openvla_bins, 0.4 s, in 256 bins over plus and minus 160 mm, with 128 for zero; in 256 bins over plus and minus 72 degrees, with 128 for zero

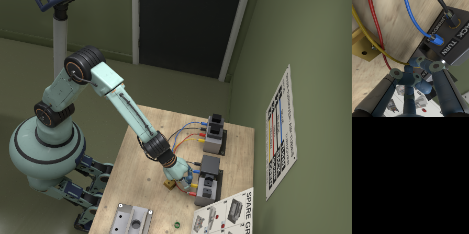R 47 258 1216, 45 66 60, 87 -18 -46, 14, tips 0 28 102, 8 1 145, -8 0 145. Camera 1137, 10 -64 -76

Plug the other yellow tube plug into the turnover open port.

128 128 128 128 128 128 54 128 128 126 142 135 132 115 135 132
